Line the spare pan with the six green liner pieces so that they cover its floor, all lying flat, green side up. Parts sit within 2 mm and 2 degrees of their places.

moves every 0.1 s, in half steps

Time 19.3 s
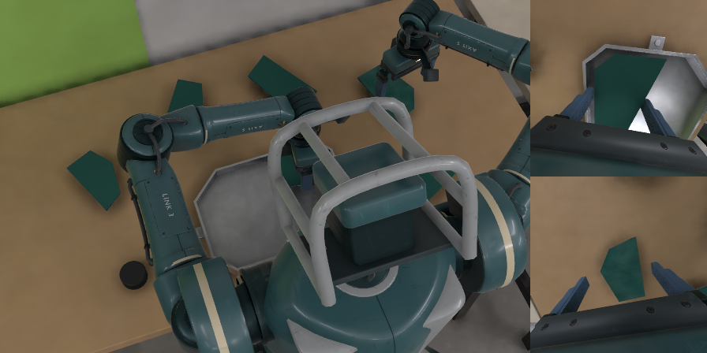C560 R563811478501600501413501450110e620749430 L507820435500600499519499402083e441747405

hold
L500500500
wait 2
L501504498
L499508497
L499514497
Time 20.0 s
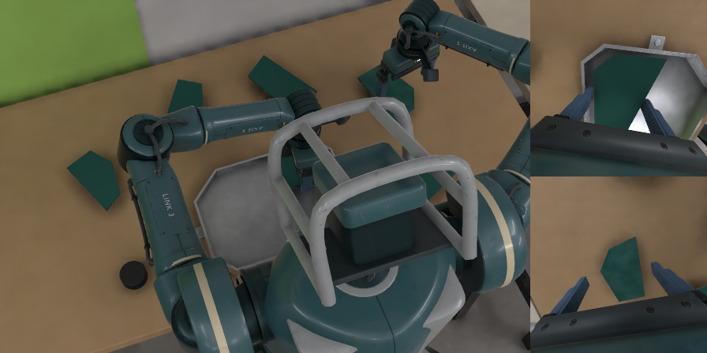C560 R564811478501600501413501450110e620749430 L507821435500600499519499402083e441748405

L500516500
L502518501
L500516500
L500514500
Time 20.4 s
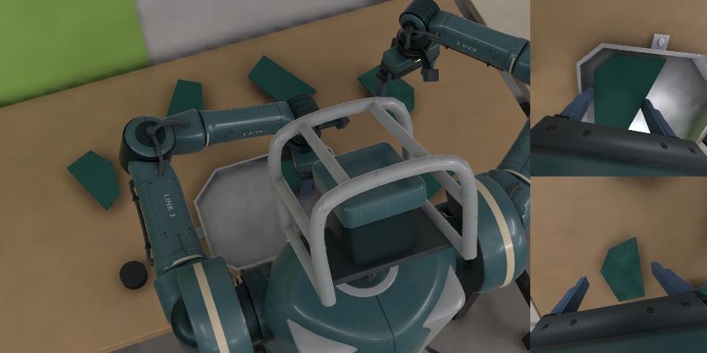C560 R564811478501600501413501450110e620749430 L508825435500600499519499402083e441750405

L499510502
hold
L500502500
hold
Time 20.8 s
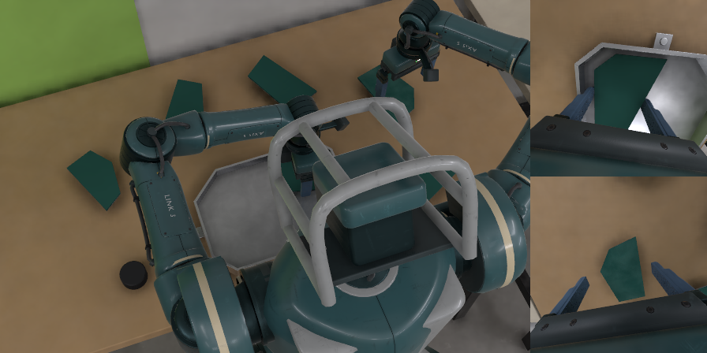C560 R564811478501600501413501450110e620749430 L507826435500600499519499402083e441750405

hold
L500502500497500501514
L500502500497500501506
hold
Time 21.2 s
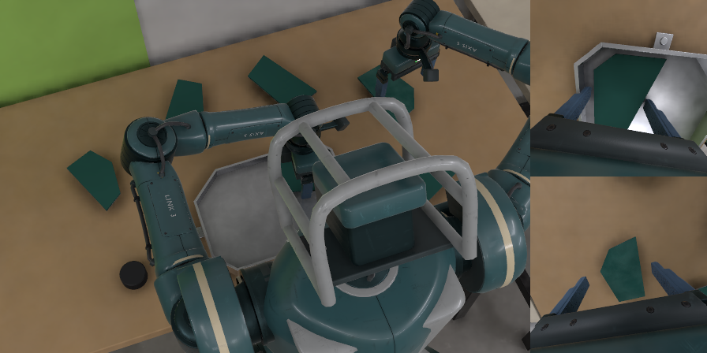C560 R563811478501600501413501450110e620749430 L508827435499600498519499402093e442750405

L499500502
L500496500506500501500
L503490499517500502500
L504486500525502505500
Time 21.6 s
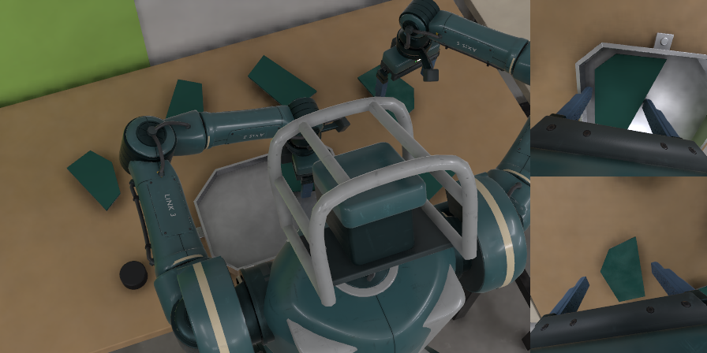C560 R563811478501600501413501450110e620749430 L508826435498600504519504402089e442749405

L504484500529506505500
L506488501525512505500
L508494502512520502500
L508500507503520499500
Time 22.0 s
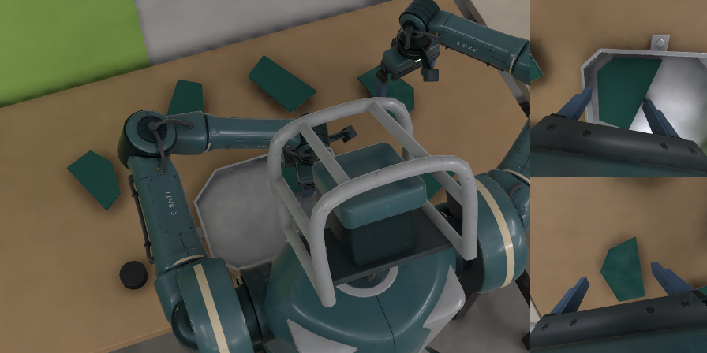C560 R564811478500600501413501450110e620749430 L509823435497598520510520403089e442745405

L505500507500512500500
L501500510
L500500516
L500500521
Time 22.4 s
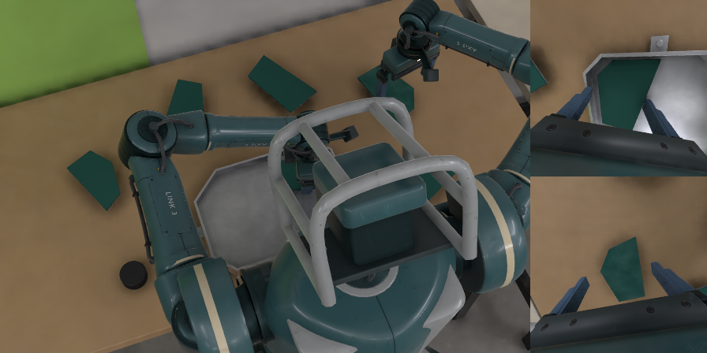C560 R564811478501600501413501450110e620749430 L509823437498598520505520402089e442745405

L499500518
L500500512
L501500507
L502500505
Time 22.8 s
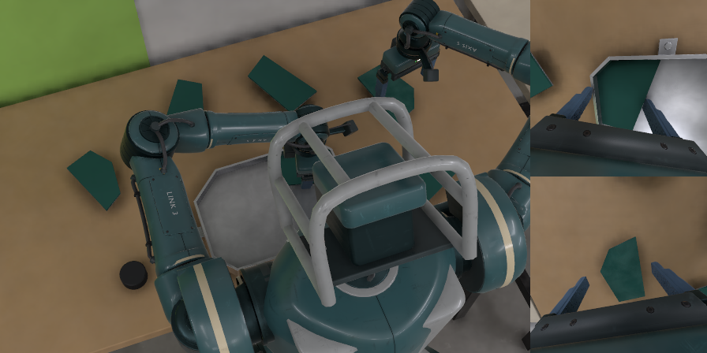C560 R563811478501600501413501450110e620749430 L509823440498598520505520402089e443746405

L501500503
hold
hold
L501496498
L501492494
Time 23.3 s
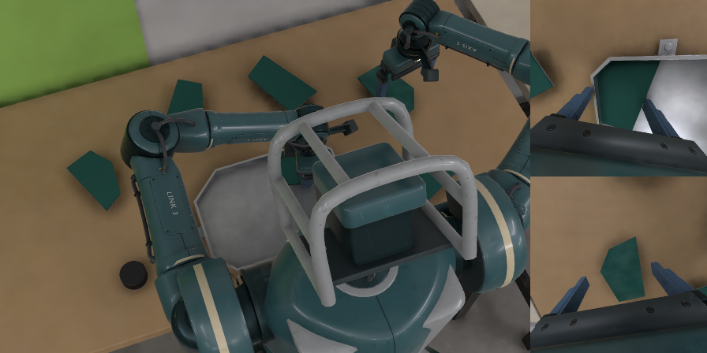C560 R563811478501600501413501450110e620749430 L510823440498598520505520402089e443746406

L498484495
L497476496
L495462497498496499500
L486452497498490499500e487466491
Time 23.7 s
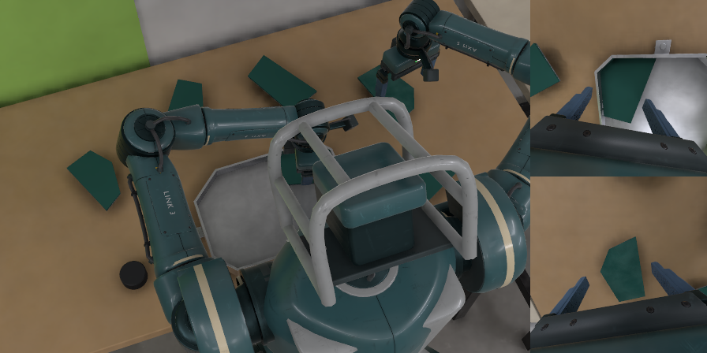C560 R564811478500600501413501450110e620749430 L509817439498598520507520402089e442743405

L460446498498478499500
L432448499497462501500
L396462502494444499500
L369476505492428498500
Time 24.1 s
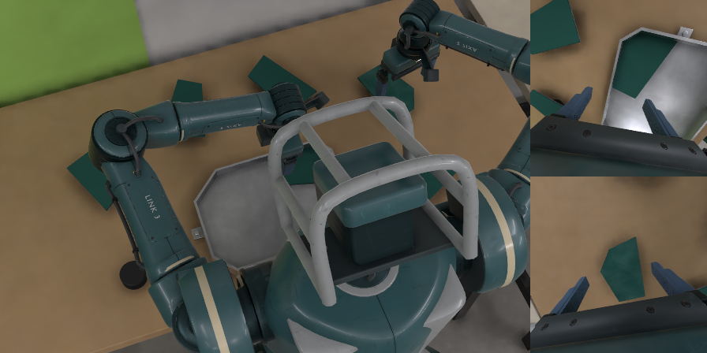C560 R564811478500600501413501450110e620749430 L492807439493599516537517409089e432736400

L354490504493418496500
L351498500493414496500
L353502497494414494500e423502437
L356500496495414493500e429500434
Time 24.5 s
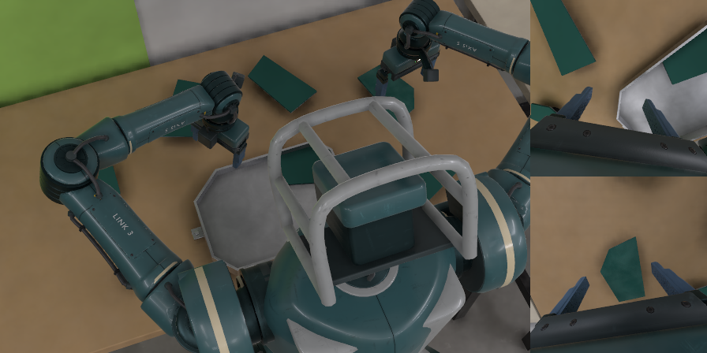C560 R564811478500600501413501450110e620749430 L461807439491599506584511447089e415736387

L358498497497412494500
L357498499497412494500
L356502500497414494500
L356504500499414493500
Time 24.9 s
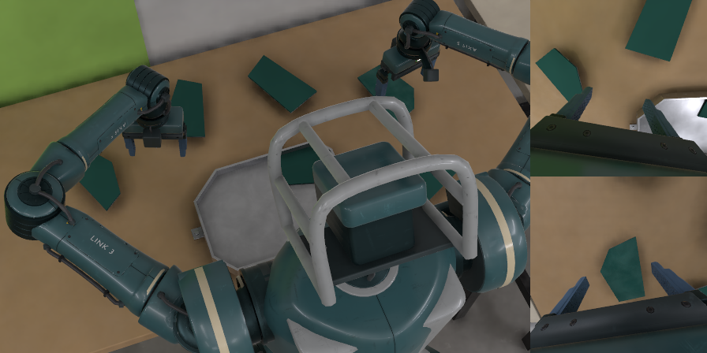C560 R563811478500600501413501450110e620749430 L435806438495600499600505499089e403738374

L359504502501416494500
L367506502503420495500
L385512501503432495500e483510472
L408518497504448497500
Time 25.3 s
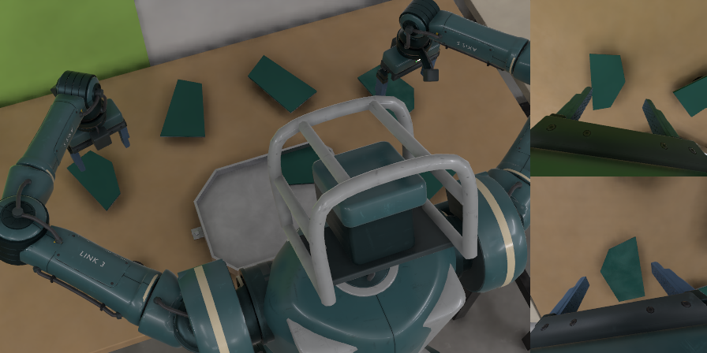C560 R563811478500600501413501450110e620749430 L405809438501600499582500558089e397742366

L442518498503468499500
L470518500503482499500
L490514501500492500500
L498512499
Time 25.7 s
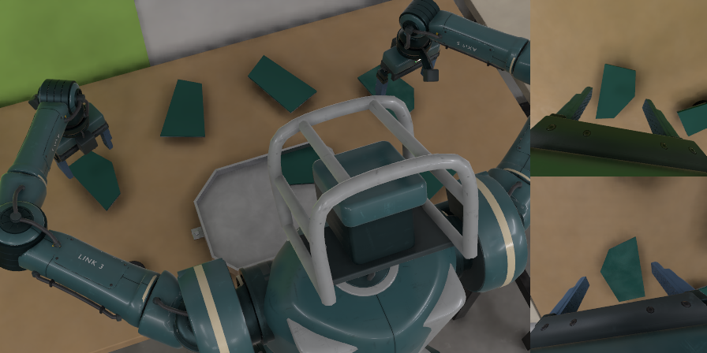C560 R564811478501600501413501450110e620748430 L399812438502600500574499567089e396743364

hold
L502502501
hold
hold
hold
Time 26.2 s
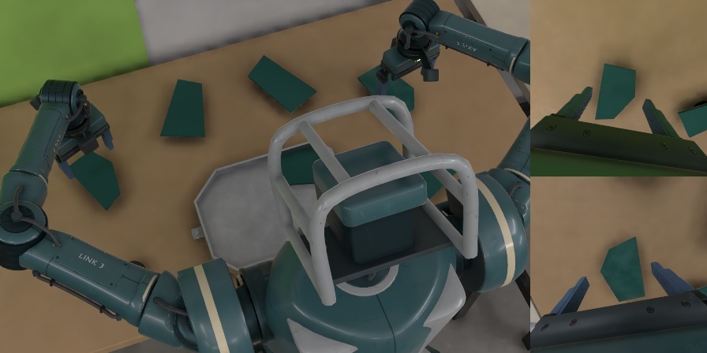C560 R564811478501600501413501450110e620748430 L399813438501600500574499567089e396744364

L500506500500500500503
L504516497
L506526497
L507532495
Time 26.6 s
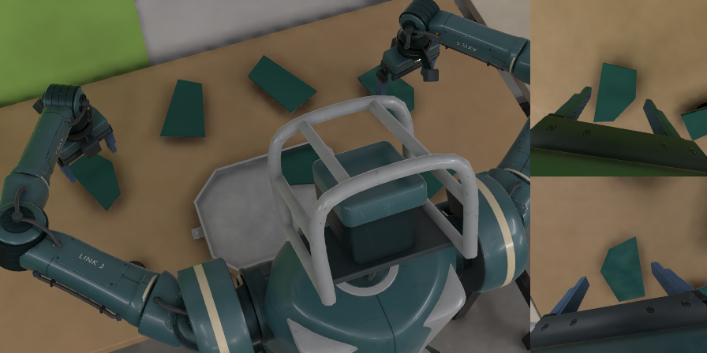C560 R563811478501600501413501450110e620748430 L400816437501600500574499567092e396745365

L506536494
L502534496
L499526497
L500516500
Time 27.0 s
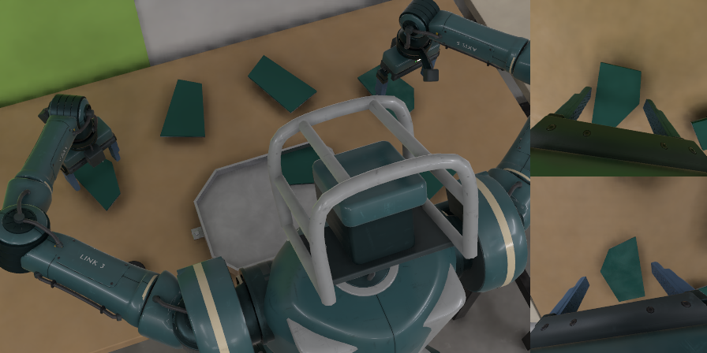C560 R563811478501600501413501450110e620748430 L401822437501600500574499567092e396747365

L500508500
hold
hold
hold
L500500500500500500482
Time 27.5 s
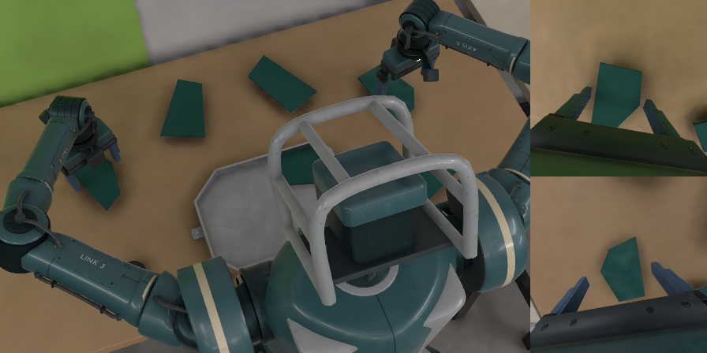C560 R563811478501600501413501450110e620748430 L401823436501600500574499567092e396748365

hold
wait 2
L502500501500500500496
L502500501500500500496
hold
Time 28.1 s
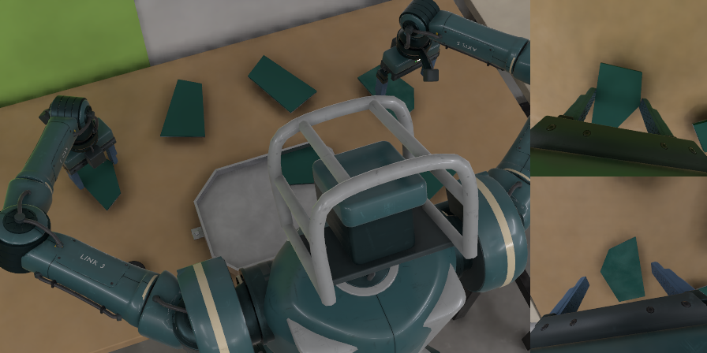C560 R563811478501600501413501450110e620748430 L401823437501600500574499567077e396748365

L500500500
hold
L500494500
L503484499
L507470499500502500500
L513458498
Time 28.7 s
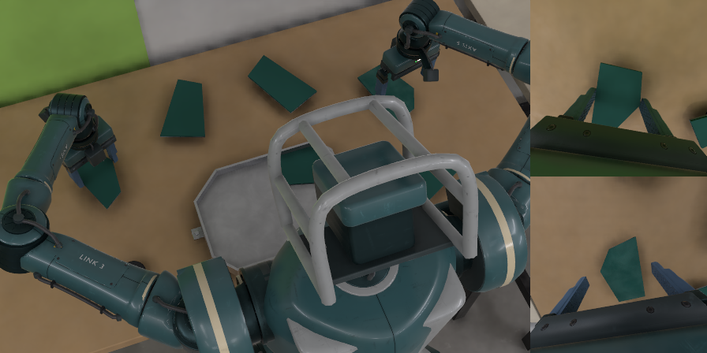C560 R563811478501600501413501450110e620748430 L402820436501600500574499567077e396747364

L529454493500506500500
L550460489500510500500
L577472485500514500500e502478496
L603488484500516500500e509480509
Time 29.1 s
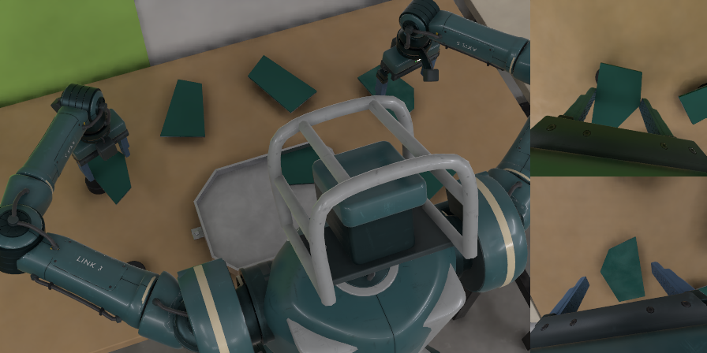C560 R563811478501600501413501450110e620748430 L411812434501600501578499562077e396743363

L625498480500520500500
L634500476498522499500
L638498473499524497500
L645500473499524497500
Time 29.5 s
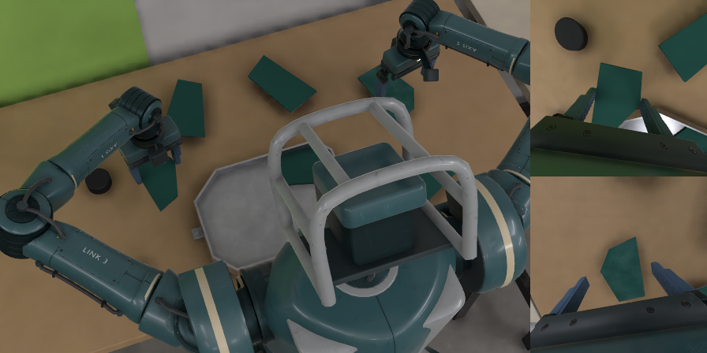C560 R563811478501600501413501450110e620749430 L438812430501600500587499549077e399740369

L648502472500524500500e543484563
L645504473500524500500e554484571
L641504473498524499500e562488573
L638500473499524497500
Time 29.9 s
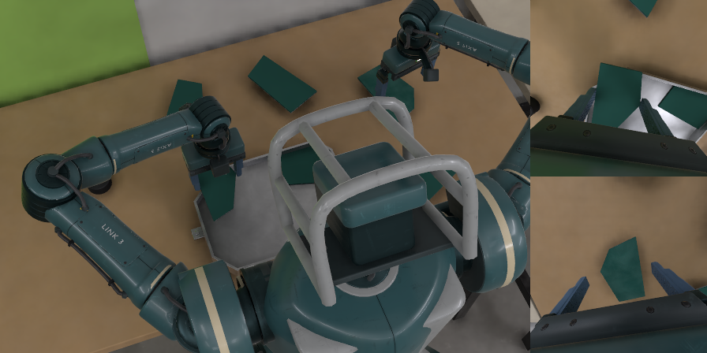C560 R564811478501600501413501450110e620749430 L468813424501600500594499534077e410737383

L639496472501524498500
L642494471500524500500
L640500470500524500500
L628508475498522499500
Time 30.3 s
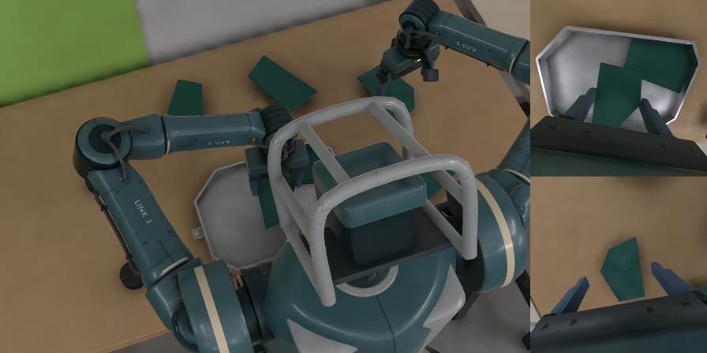C560 R563811478501600501413501450110e620749430 L494812419501600500598500519077e429737398

L606514481499518497500
L584516485501514498500e575508530
L556520490501510498500e554506518
L534524496500506500500e534510512
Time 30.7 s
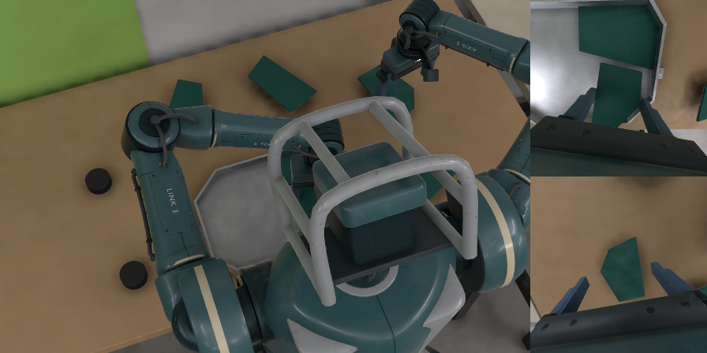C560 R563811478501600501413501450110e620749430 L515815415501600500600499506077e445739405

L518524501
L508518502
L502512501
L499506502
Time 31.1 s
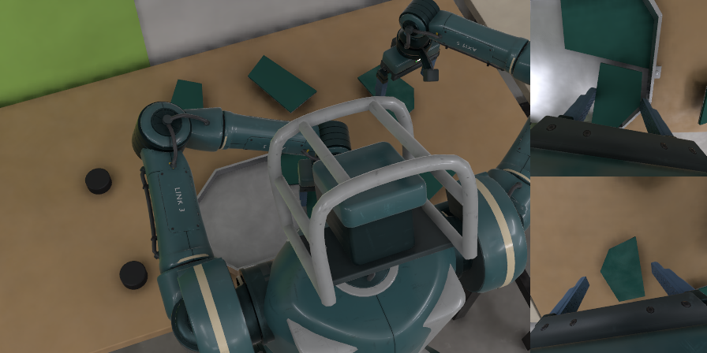C560 R563811478501600501413501450110e620749430 L518820415501600499600499505077e448741406

hold
hold
L500500500
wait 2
L501504498501502498500
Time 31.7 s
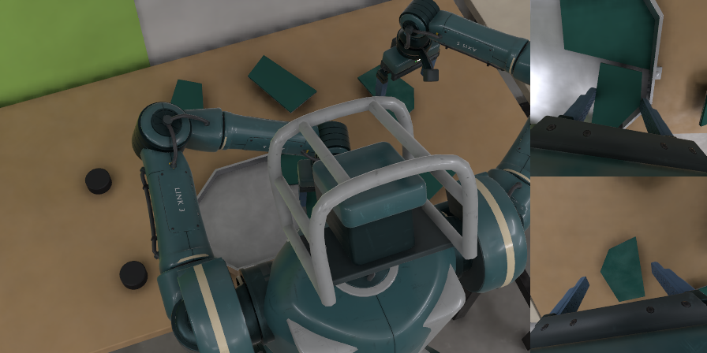C560 R563811478501600501413501450110e620749430 L518820415501600499600499505077e448741406

L501510498
L498516499
L500518500
L500520500
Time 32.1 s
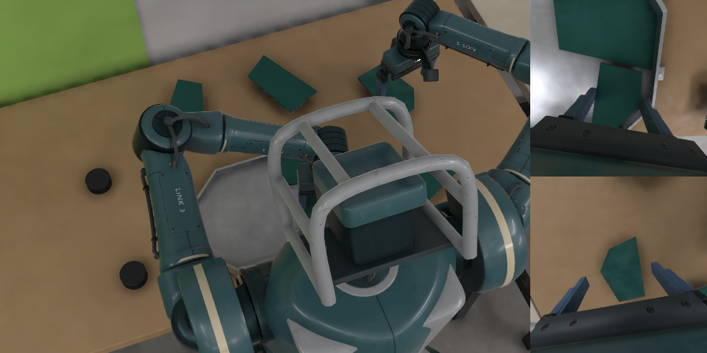C560 R563811478501600501413501450110e620749430 L518823415502600500600498504077e448743407

L500518500
L500514500
L502510501
L500506500
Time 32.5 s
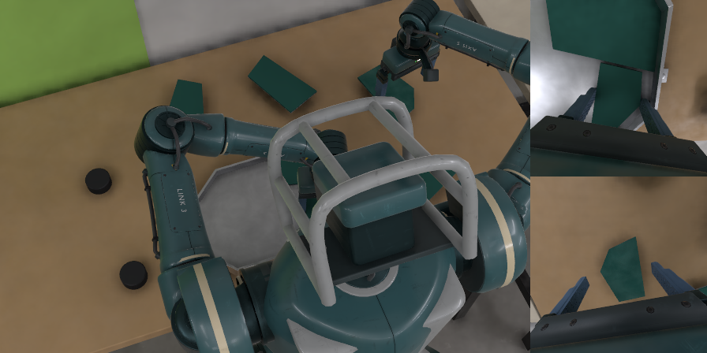C560 R564811478501600501413501450110e620749430 L518826415502600500600498504077e449745407

L500504500
hold
hold
L500502500500500500514
L500502500500500500506
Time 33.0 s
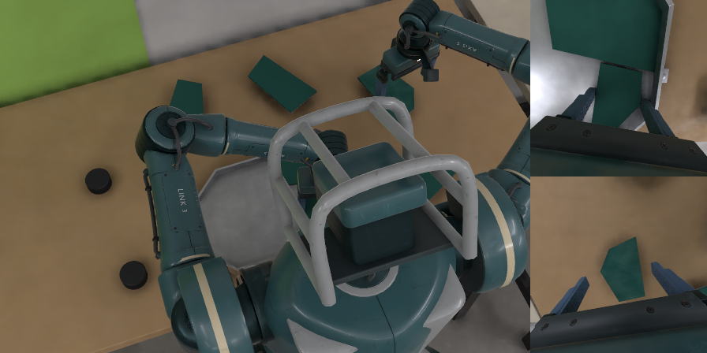C560 R564811478501600501413501450110e620749430 L518826415501600500600499504080e449745407

hold
hold
L500498500499500493500
L500490500499500481500
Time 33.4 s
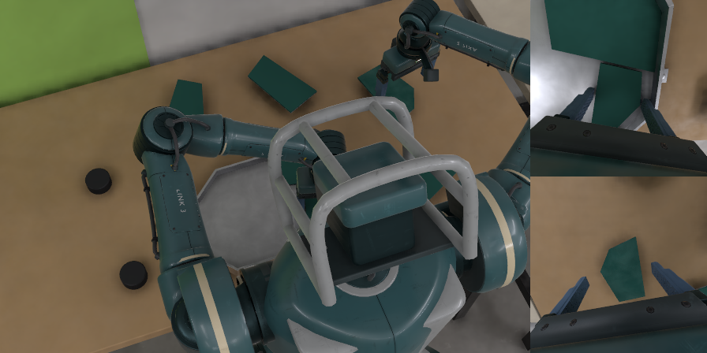C560 R564811478500600501413501450110e620749430 L518826415505600499600495504083e448745407

L499486497500500470500
L498486495502500467500
L498490492501500473500
L501494489
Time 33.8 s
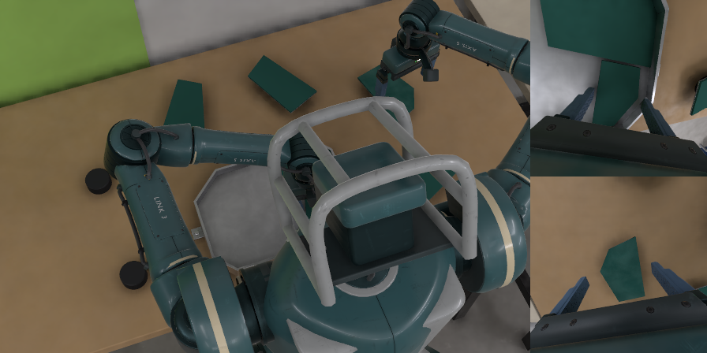C560 R563811478500600501413501450110e620749430 L518824414524597500597476504083e436748403

L506498489
L509500496500500500500
L513500501
L518500501
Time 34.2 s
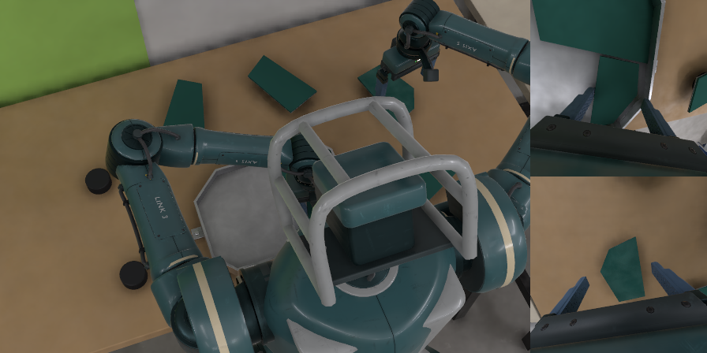C560 R563811478501600501413501450110e620749430 L520824413525597500597475504083e436748403

L520500502
L517500502
L513502501
L509502500
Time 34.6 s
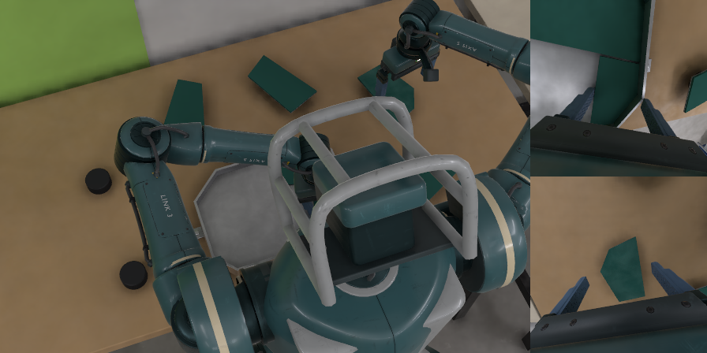C560 R563811478501600501413501450110e620749430 L523824413524597500597476504083e440749405

L507500499
L504500500
hold
hold
L498496499
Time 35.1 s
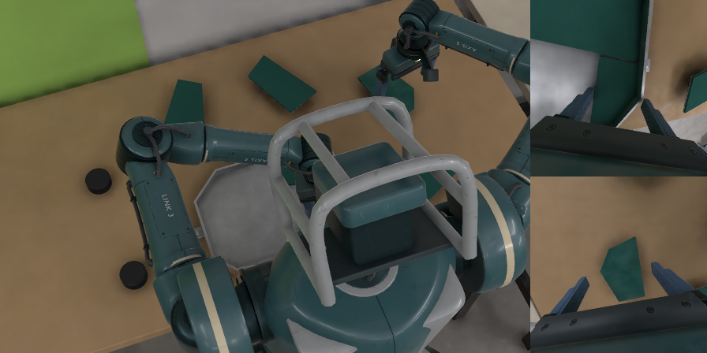C560 R563811478501600501413501450110e620749430 L524824413524597500597476504083e440749405

L496490500
L494484499
L496476500
L495460497
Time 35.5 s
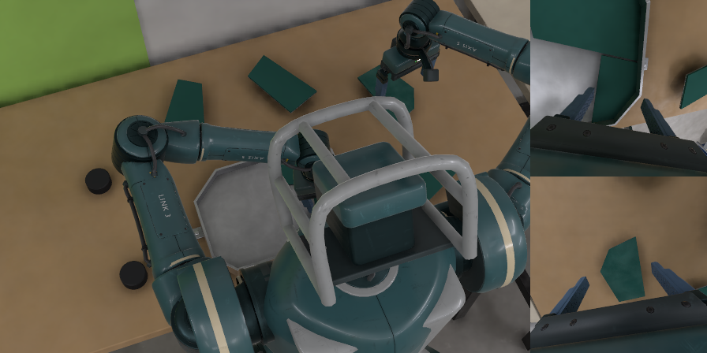C560 R563811478501600501413501450110e620749430 L523820413525597500597475504083e439747404

L489446496
L466438491499500502500
L442436484500500504500
L415442480500502504500e426458452
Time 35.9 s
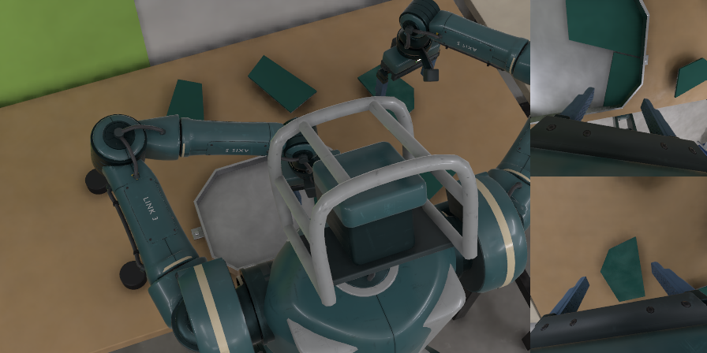C560 R564811478500600501413501450110e620749430 L514807411523597500597477504083e432740400

L391450479499502506500
L371464472498502508500
L363478463500502509500
L358492459500502509500
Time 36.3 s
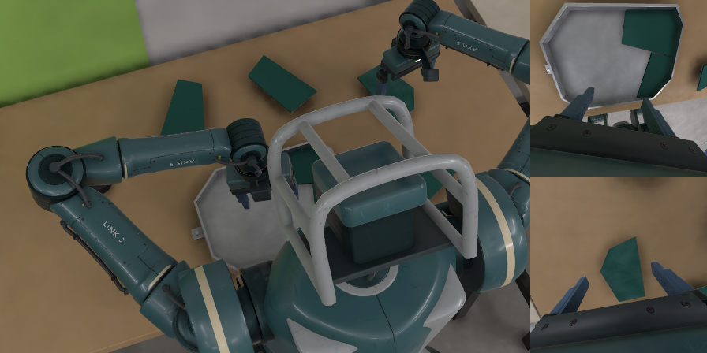C560 R563811478500600501413501450110e620749430 L488800404518598500598482502083e411736383

L358502459500502509500
L358504459499502511500e420518367
L359502461499502511500e436520360
L361500462499502511500e450528358
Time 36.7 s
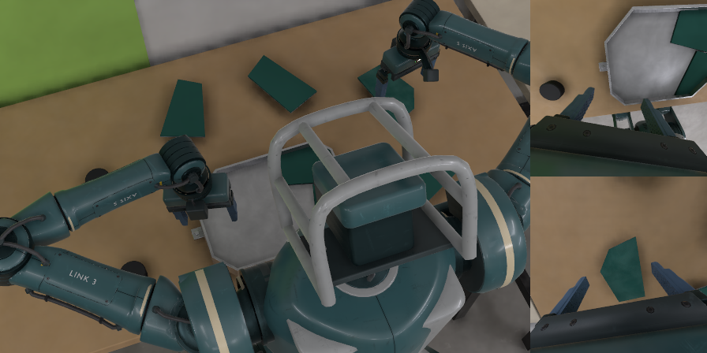C560 R564811478500600501413501450110e620749430 L459800396512599500599488501083e394739356

L360500459499502511500e464536354
L357500458499502511500e479542356
L355502457499502511500e494546362
L362504460500502509500
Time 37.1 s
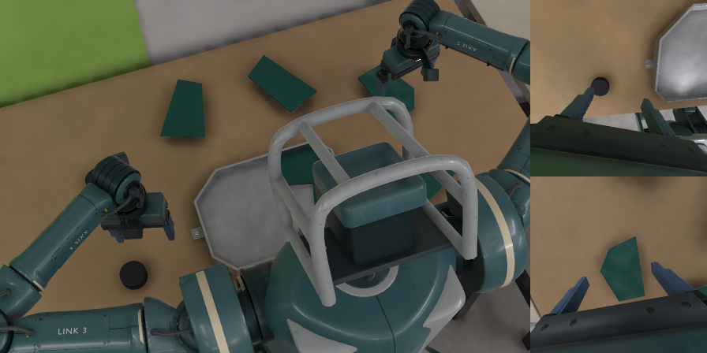C560 R563811478500600501413501450110e620749430 L430800387506600500600494500083e389748326

L374506467500502509500
L392504477498502508500
L415502485498500508500
L444500490
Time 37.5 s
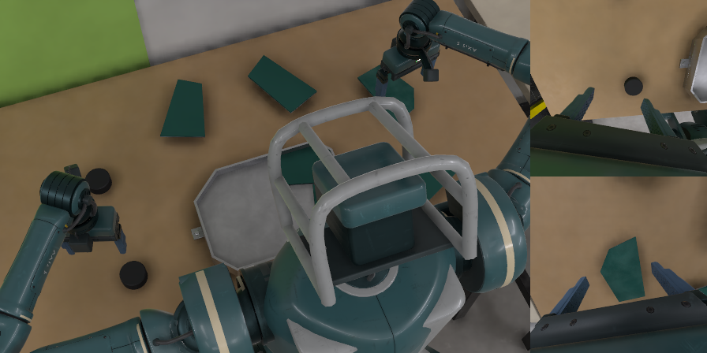C560 R563811478500600501413501450110e620749430 L410800383502600500600498499083e391754311

L469498494
L486498497
L496500500
hold
hold
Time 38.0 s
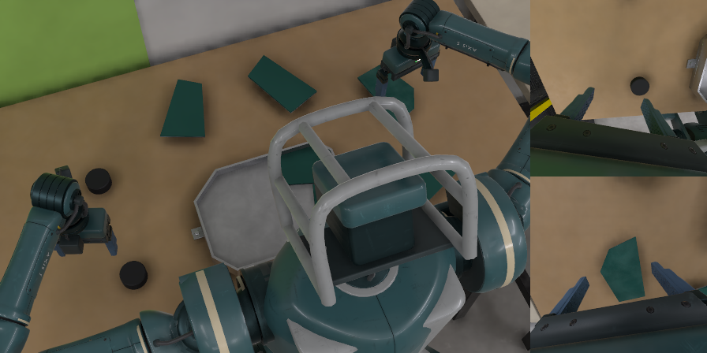C560 R564811478501600501413501450110e620749430 L407800382501600500600499499083e392755309

R497506501500500500493
R495514504
R492524507500498500500
R491530509
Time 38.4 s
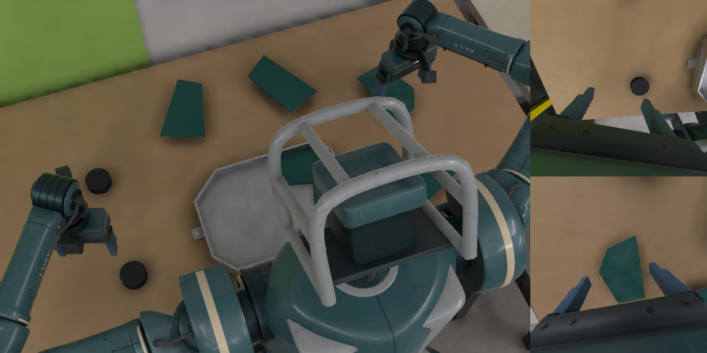C560 R563814479501600501414501449103e619750431 L407800382501600499600499499083e392755309

R492534507 L500500500500502500500
R495532504
R499526502
R502518501
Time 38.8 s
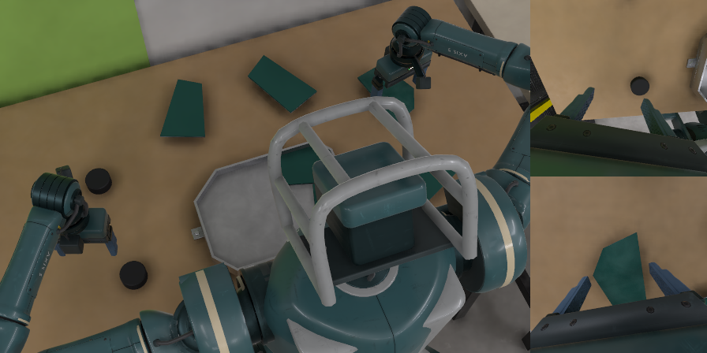C560 R561820480500600501414501449103e617752432 L407800382501600499600499498083e392754309

R502510501
R500504500
hold
hold
hold
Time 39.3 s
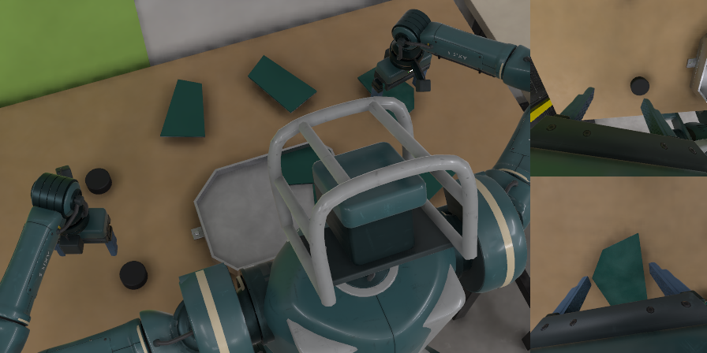C560 R562822480500600501414501449103e617753432 L407800382501600499600499498083e392755309

R500500500500500500481
hold
hold
hold
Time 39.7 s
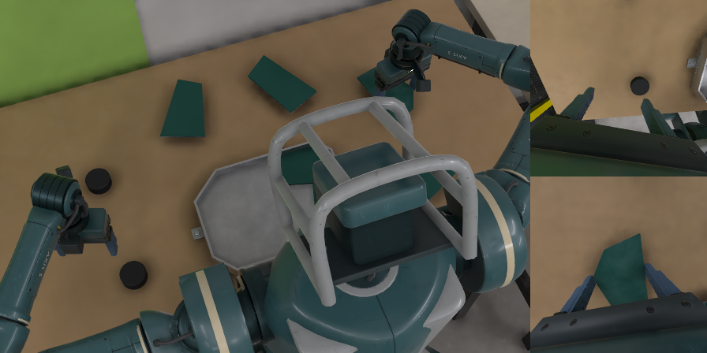C560 R562822480501600501414501449088e617753432 L407800382501600499600499498083e392755309

hold
R500500500500500500495
hold
hold
R500490500
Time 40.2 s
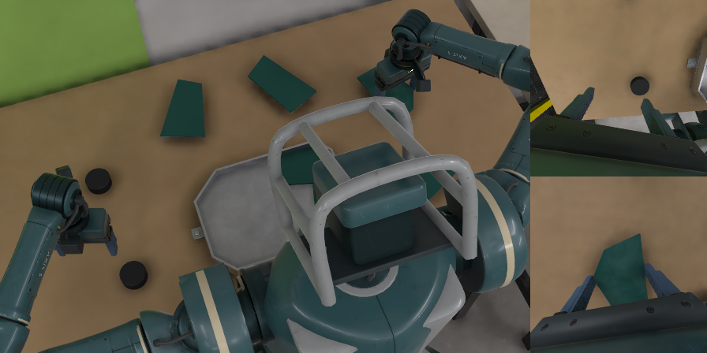C560 R562822480501600501414501449087e617753432 L407800382501600499600499498083e392755309

R500476500
R495460493500504500500
R488454484500510500500
R470458467500520500500e497476501
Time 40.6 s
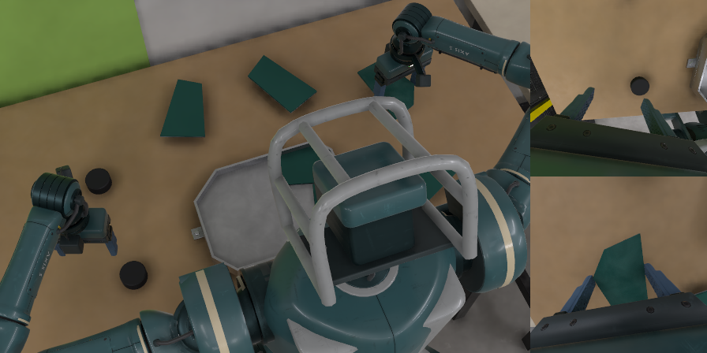C560 R560815478501600501412501452087e618750431 L407800382501600499600499498083e392755309

R451468452500532500500
R429482434500544500500
R414490420500556500500
R403498407500564500500
